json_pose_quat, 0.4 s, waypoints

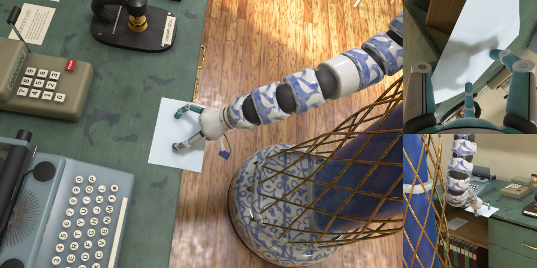R 564 43 778, 68 5 -73, 73 4 68, 77, tips 0 -38 146, 46 21 146, -45 23 147. Camera 575 457 1664, -6 -43 -90, -99 -11 12
{"arm": {"position": [0.564, 0.043, 0.778], "rotation": [0.248, 0.637, 0.678, 0.269], "gripper": 0.077, "thumb": [0.000, -0.038, 0.146], "index": [0.046, 0.021, 0.146], "middle": [-0.045, 0.023, 0.147]}}

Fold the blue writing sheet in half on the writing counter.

{"arm": {"position": [0.555, 0.044, 0.776], "rotation": [0.260, 0.651, 0.661, 0.268], "gripper": 0.089, "thumb": [0.000, -0.038, 0.147], "index": [0.049, 0.035, 0.146], "middle": [-0.051, 0.036, 0.145]}}
